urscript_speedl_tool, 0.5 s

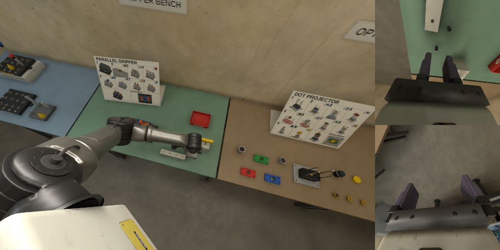R 469 533 -236, 0 100 0, 71 0 -71, 94. L 30 856 240, 0 100 0, 25 0 97, 28. Base. Head 45 64. Camera 941, 0 90 44, 100 0 0

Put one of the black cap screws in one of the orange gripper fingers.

speedl(in_tool([0.000, 0.000, 0.000, 0.00, 0.00, 0.00]), a=5) # right
rq_move(0) # right
speedl(in_tool([0.011, -0.004, 0.099, 0.00, 0.00, 0.00]), a=5) # left
rq_move(180) # left
set_base([0.000, 0.000, 0.000])
set_head([0.00, 0.00])
